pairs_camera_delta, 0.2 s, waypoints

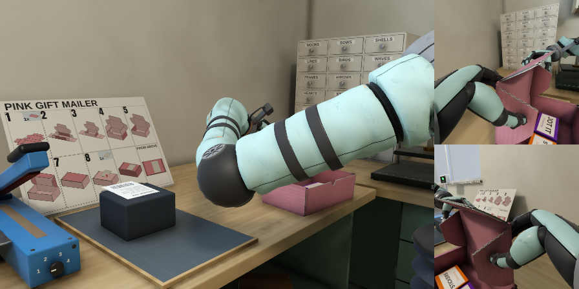R 284 -27 1044, -56 68 -47, -82 -41 39, 36, tips 13 15 104, 18 64 105, 4 64 105. L 156 -9 935, 74 58 34, 3 47 -88, 51, tips 13 -7 105, 18 -72 105, 3 -70 105. Base. Camera 1118, 1 -98 -17

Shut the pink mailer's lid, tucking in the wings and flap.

R: position x=-1 y=+0 z=+0 grip=-1 thumb thumb_x=+0 thumb_y=+0 thumb_z=+0 index index_x=+0 index_y=+0 index_z=+0 middle middle_x=+0 middle_y=+0 middle_z=+0 | L: position x=+1 y=+1 z=+0 grip=-1 thumb thumb_x=-1 thumb_y=-1 thumb_z=+0 index index_x=+0 index_y=+2 index_z=+0 middle middle_x=+0 middle_y=-1 middle_z=+0 | base forward=+0 left=+0 turn_left=+0.0
